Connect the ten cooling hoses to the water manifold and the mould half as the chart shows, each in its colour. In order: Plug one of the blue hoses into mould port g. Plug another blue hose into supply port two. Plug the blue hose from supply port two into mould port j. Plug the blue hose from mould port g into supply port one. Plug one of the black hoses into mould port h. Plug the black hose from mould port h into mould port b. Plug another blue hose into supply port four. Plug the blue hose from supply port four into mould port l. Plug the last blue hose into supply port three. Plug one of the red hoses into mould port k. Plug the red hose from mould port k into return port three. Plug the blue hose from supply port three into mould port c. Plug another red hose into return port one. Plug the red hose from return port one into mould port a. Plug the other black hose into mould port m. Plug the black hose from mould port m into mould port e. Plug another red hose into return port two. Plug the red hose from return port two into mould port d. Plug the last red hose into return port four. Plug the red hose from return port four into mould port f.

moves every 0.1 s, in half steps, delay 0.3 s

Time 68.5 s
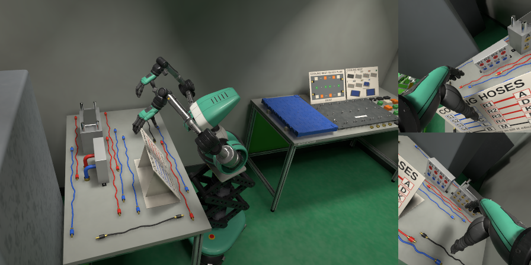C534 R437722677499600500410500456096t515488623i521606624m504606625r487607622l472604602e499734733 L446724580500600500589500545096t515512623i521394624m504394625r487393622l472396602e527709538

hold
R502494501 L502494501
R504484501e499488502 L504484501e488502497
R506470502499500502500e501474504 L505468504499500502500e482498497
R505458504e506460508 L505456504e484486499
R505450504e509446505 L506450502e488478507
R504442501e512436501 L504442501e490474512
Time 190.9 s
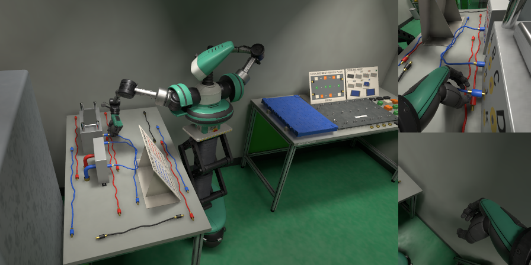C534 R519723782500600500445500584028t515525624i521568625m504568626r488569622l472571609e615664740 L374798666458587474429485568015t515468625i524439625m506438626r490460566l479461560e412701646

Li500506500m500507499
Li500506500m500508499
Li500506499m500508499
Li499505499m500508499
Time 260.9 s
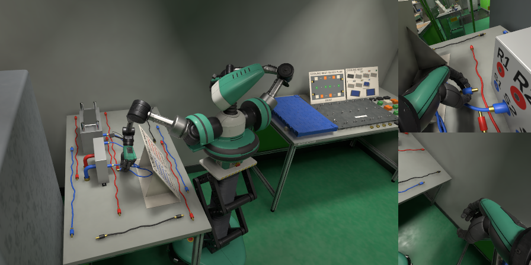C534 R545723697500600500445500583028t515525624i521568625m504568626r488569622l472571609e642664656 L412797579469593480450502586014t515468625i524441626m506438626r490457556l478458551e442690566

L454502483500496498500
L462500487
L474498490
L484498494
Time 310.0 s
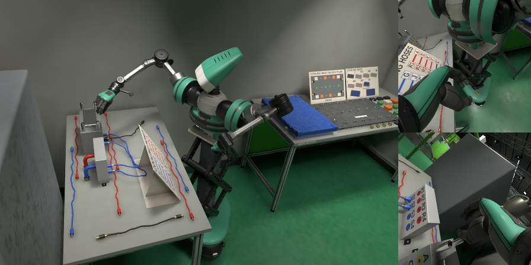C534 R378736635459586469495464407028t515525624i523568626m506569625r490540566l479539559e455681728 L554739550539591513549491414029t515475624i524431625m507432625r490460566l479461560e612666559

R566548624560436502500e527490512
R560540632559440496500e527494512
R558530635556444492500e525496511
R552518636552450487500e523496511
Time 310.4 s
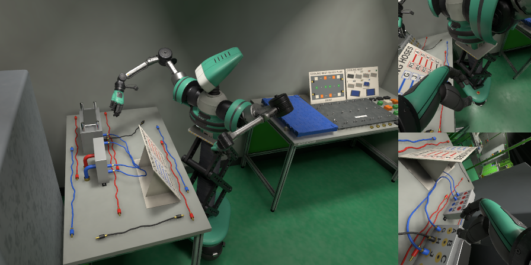C534 R394749661463592492547511412028t515525624i523568626m506569625r490540566l479539559e461679731 L554739550539591513549491414029t515475624i524431625m507432625r490460566l479461560e612666559

R550510632549456483500e521496509
R545500623545462482500e519498509
R543492611539468479500e517498508
R541488599535474479500e515498508
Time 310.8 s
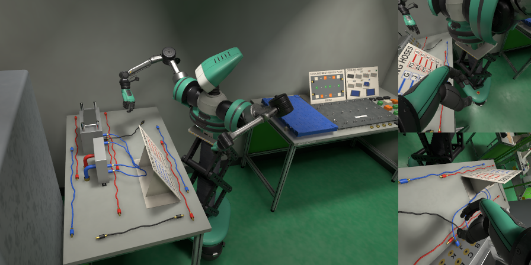C534 R404753686469594511572531437028t515525624i523568626m506569625r490540566l479539559e467678734 L554739550539591513549491414029t515475624i524431625m507432625r490460566l479461560e612666559

R537486586531478480500e513500506
R530484573527482482500e511500506
R524484558520488485500e510502503
R518486545516492488500e508500503
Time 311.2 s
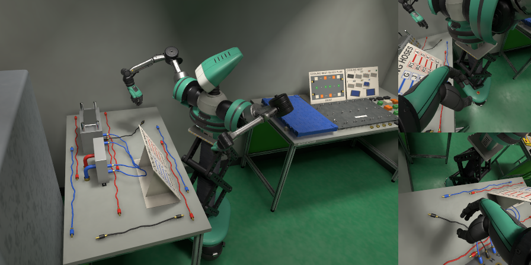C534 R413751707478593528586532461028t515525624i523568626m506569625r490540566l479539559e471678736 L554739550539591513549491414029t515475624i524431625m507432625r490460566l479461560e612666559

R514492530511494491500e504502503
R508494517507496495500
hold
hold
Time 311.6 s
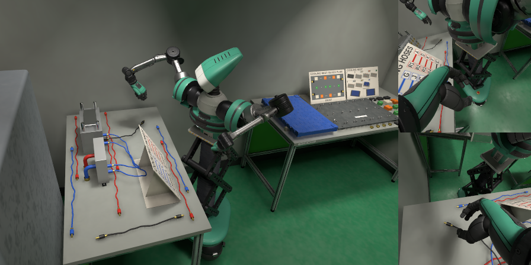C534 R418748717483591537592528472028t515525624i523568626m506569625r490540566l479539559e473678737 L554739550539591513549491414029t515475624i524431625m507432625r490460566l479461560e612666559

hold
R500520500
R502542500
R504566499
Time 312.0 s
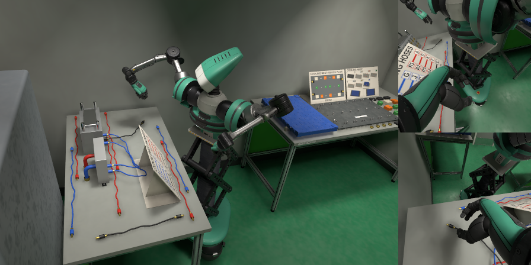C534 R418748718484591538592528472028t515525624i523568626m506569625r490540566l479539559e473678737 L554739550539591513549491414029t515475624i524431625m507432625r490460566l479461560e612666559

R504578499
R502584498
R502584498500500500500
R504584501e470528498
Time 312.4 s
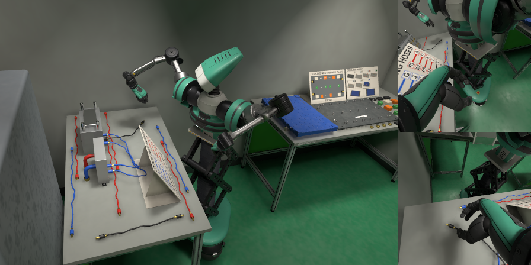C534 R419760718484591539592528472028t515525624i523568626m506569625r490540566l479539559e470680737 L554739550539591513549491414029t515475624i524431625m507432625r490460566l479461560e612666559

R504586501500500500500
R504584499
R504582499
R502566498
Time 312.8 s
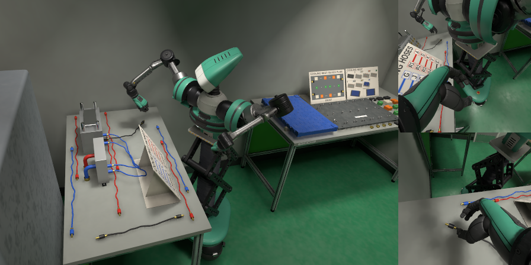C534 R419778718485591539592527472028t515525624i523568626m506569625r490540566l479539559e463686736 L554739550539591513549491414029t515475624i524431625m507432625r490460566l479461560e612666559

R502548500
R502524500
R502508500
R500500500500500500500
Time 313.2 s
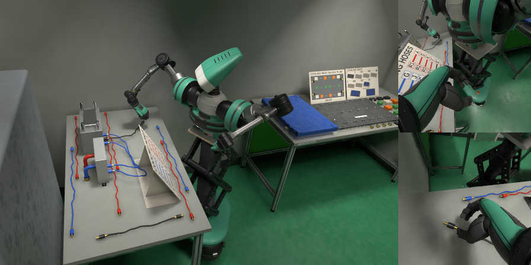C534 R419792718485591539592527472028t515525624i523568626m506569625r490540566l479539559e457690734 L554739550539591513549491414029t515475624i524431625m507432625r490460566l479461560e612666559

hold
hold
R497506506497500492500
R494512515495500481500
R491520523492500471500
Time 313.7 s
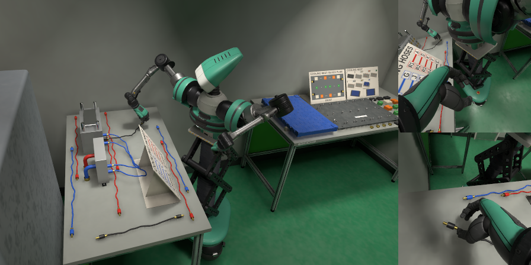C534 R420793718485591539592527472028t515525624i523568626m506569625r490540566l479539559e456691734 L554739550539591513549491414029t515475624i524431625m507432625r490460566l479461560e612666559

R488524527491498466500
R488532529491498466500
R488538525492498471500
R494540515495498481500
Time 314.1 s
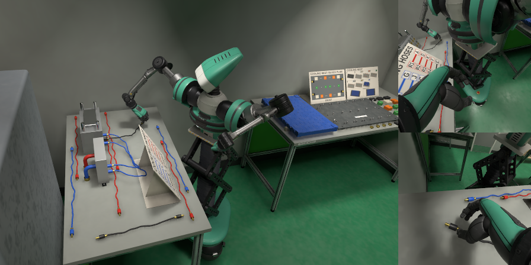C534 R419797722501594534596509472028t515525624i523568626m506569625r490540566l479539559e450698732 L554739550539591513549491414029t515475624i524431625m507432625r490460566l479461560e612666559

R499538506499500492500
R502528502500500498500
R500520500
R500510500
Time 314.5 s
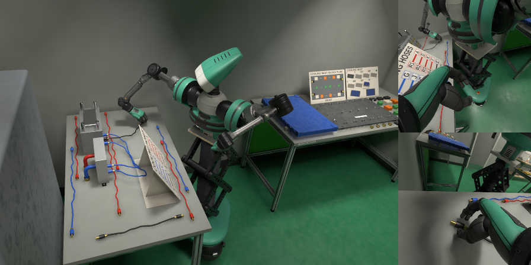C534 R418806725516594530596493472028t515525624i523568626m506569625r490540566l479539559e444707728 L554739550539591513549491414029t515475624i524431625m507432625r490460566l479461560e612666559

hold
hold
hold
Rt499504500i500494500m500495500
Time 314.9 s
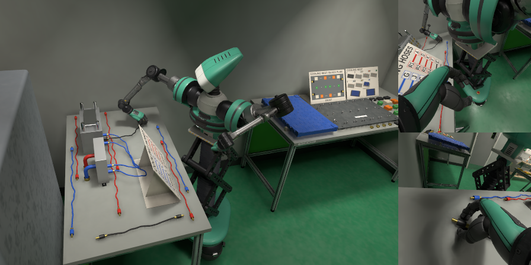C534 R418808725515594530596493472028t516525624i523568626m506568625r490540566l479539559e443709727 L555739550539591513549491414029t515475624i524431625m507432625r490460566l479461560e612666559

R500502500
Rt499504500i500494500m500494500
Rt500504500i500494500m500494500
Rt500504500i500494500
Rt500504500m500494500
R498502502t500502499i500497499m500499499
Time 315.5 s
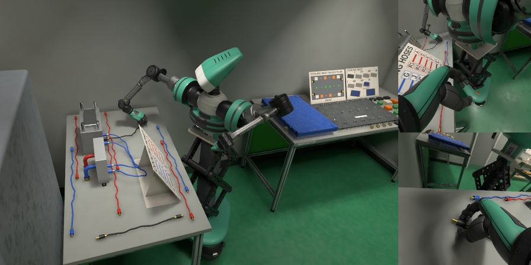C534 R418808725516594529596493472017t515529624i524561626m507563625r490540566l479539559e443709727 L555739550539591513549491414029t515475624i524431625m507432625r490460566l479461560e612666559

Rt500509498i499495498m499496498r500500499l500500499
Rt501516495i498492497m499493497r500500497l500500497
R500500500t502520493i498490496m499491496l501500497
Rr500500497
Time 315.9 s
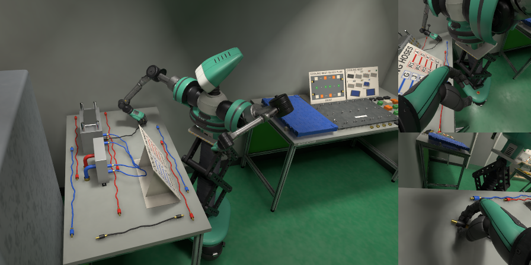C534 R418808725516594529596493472015t515530624i524559626m507561625r490540566l479539559e443709727 L555739550539591513549491414029t515475624i524431625m507432625r490460566l479461560e612666559

R500498500t502519494i498489496r500500497l501501498
Rt501513497i499492498m500494498l500500498
Rr500500497l500500498
Ri499492497r500500497l500500498
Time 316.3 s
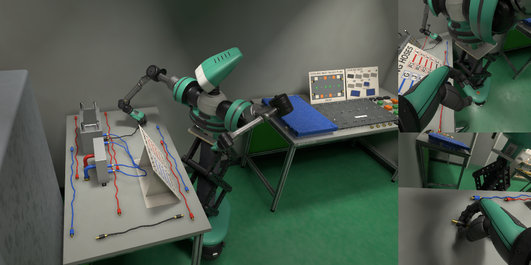C534 R418808725515594529596493473013t515531624i524559626m506560625r490540563l479539556e443709727 L554739550539591513549491414029t515475624i524431625m507432625r490460566l479461560e612666559

Rt502514496l500501498
Rr500501497l500501498
hold
hold
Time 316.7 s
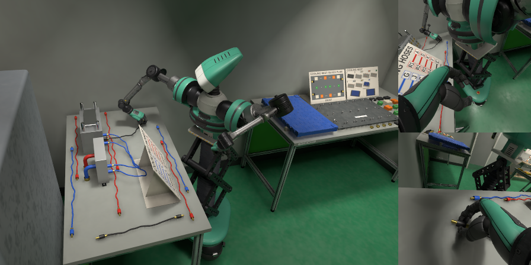C534 R418807725515594529596493473013t515531625i524558626m507560625r490540559l479540554e443709727 L554739550539591513549491414029t515475624i524431625m507432625r490460566l479461560e612666559

Rr499501499l500501499
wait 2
R500482500r500502499
R500460498500498500500
R497432492500492500500
